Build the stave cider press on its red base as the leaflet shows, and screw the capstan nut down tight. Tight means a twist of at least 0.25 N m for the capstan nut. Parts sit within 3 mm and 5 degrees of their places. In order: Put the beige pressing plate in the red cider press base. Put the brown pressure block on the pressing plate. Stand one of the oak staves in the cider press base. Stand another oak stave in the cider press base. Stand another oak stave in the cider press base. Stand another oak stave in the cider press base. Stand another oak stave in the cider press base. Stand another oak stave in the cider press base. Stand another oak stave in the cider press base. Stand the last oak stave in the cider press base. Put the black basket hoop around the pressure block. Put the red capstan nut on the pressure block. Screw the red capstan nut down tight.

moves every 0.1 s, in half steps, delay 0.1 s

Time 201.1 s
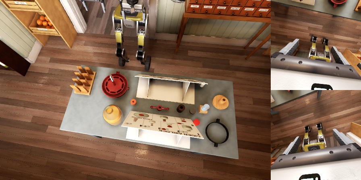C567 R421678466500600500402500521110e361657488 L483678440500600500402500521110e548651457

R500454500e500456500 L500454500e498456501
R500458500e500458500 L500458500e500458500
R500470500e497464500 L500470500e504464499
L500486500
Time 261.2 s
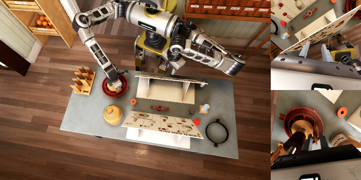C567 R450741356500600500558500419024e416650409 L532688356501600500439501579040e598660345

R493454498500502500500
R485446497500508500503
R464448493500520500500
R444460489500530500500
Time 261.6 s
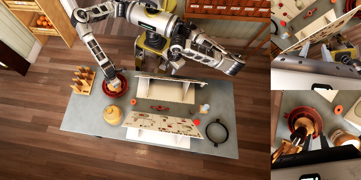C567 R447730355500600500555500416027e415645412 L532688356501600500439501579040e598660345

R432474496503532500500
R428484507503532500500
R423492516500534500500e463508537
R420498521500534500500e457516542
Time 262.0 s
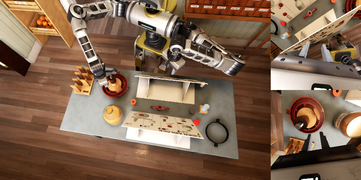C567 R432725355500600501532501405027e410643417 L532688356501600500439501579040e598660345

R419504527500532500500e457522542
R417504528500532500503e460522546
R419506527500532500500e467518542
R421508526501532502500e472520538
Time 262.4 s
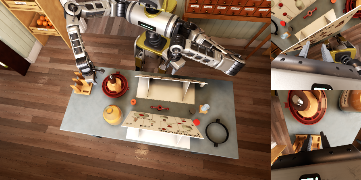C567 R414725361501600500508500400030e401648427 L532688356501600500439501579040e598660345

R423510526501532502500e475520536
R426514526500530500500e475526536
R428522525500518500500e477534532
R431534525
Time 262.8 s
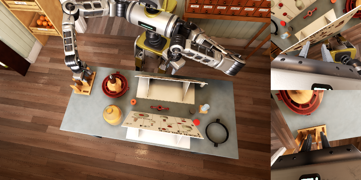C567 R397728367501600501485501401030e395652436 L532688356501600500439501579040e598660345

R447550520
R464560513
R482560507
R493550501
